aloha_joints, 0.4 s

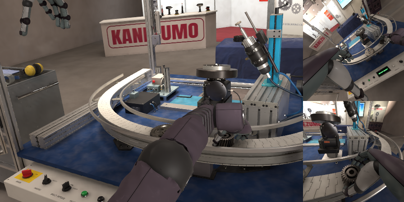R joints 1 56 7 52 -31 22 49, 909 -197 162, 31 47 -83, 90 -42 11, 74, tips 15 -3 140, 21 86 141, 4 86 141, -12 87 136, -27 90 121. L joints -37 17 10 46 -42 98 26, 514 134 609, 0 0 -100, -100 0 0, 114, tips 15 24 137, 21 -109 141, 4 -109 140, -13 -110 136, -28 -111 118. Torso joints 461. Camera -10 -476 670, 80 49 -35, 49 -87 -9
[-0.647, 0.303, 0.176, 0.797, -0.736, 1.709, 0.456, 1.00, 0.015, 0.024, 0.137, 0.021, -0.109, 0.141, 0.004, -0.109, 0.140, -0.013, -0.110, 0.136, -0.028, -0.111, 0.118, 0.018, 0.978, 0.129, 0.900, -0.543, 0.385, 0.847, 0.64, 0.015, -0.003, 0.140, 0.021, 0.086, 0.141, 0.004, 0.086, 0.141, -0.012, 0.087, 0.136, -0.027, 0.090, 0.121, 0.461]

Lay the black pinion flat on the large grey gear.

[-0.647, 0.303, 0.176, 0.798, -0.736, 1.709, 0.457, 1.00, 0.015, 0.024, 0.137, 0.021, -0.109, 0.141, 0.004, -0.109, 0.140, -0.013, -0.110, 0.136, -0.028, -0.111, 0.118, 0.018, 0.978, 0.129, 0.900, -0.543, 0.385, 0.847, 0.45, 0.016, 0.012, 0.139, 0.021, 0.076, 0.139, 0.004, 0.079, 0.140, -0.012, 0.078, 0.136, -0.027, 0.080, 0.121, 0.461]
